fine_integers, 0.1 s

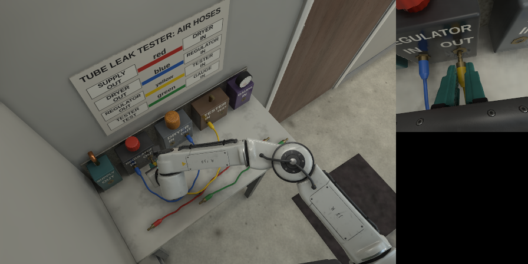R 1007 253 62, 64 -1 -77, 0 -100 0, 15. Camera 626 328 1041, 37 -25 -90, -58 -82 -1
100714,25258,6222,29475,-23,10722,1478

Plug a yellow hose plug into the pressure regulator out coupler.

101103,25238,6171,29474,-37,10739,43
